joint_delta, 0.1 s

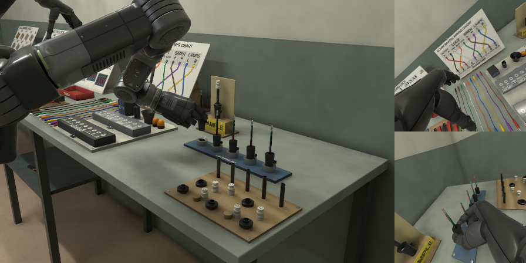R joints 126 20 -132 114 -127 94 24, 580 -188 898, 82 3 -57, 3 -100 0, 9, tips 15 29 124, 16 61 125, 6 45 62, -10 43 56, -22 42 51. L joints 114 71 -57 109 87 -103 35, 438 362 1106, 0 0 -100, -100 0 0, 96, tips 15 12 123, 21 -106 124, 4 -106 125, -13 -107 122, -28 -104 102. Torso joints 183. Base. Camera -113 -926 1197, 64 70 -32, 74 -68 0

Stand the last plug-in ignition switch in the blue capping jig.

R474498492495473504520491t501511497i501490497m500500500r500500500l500500500 L500500500500501499499500 T499 B500500500
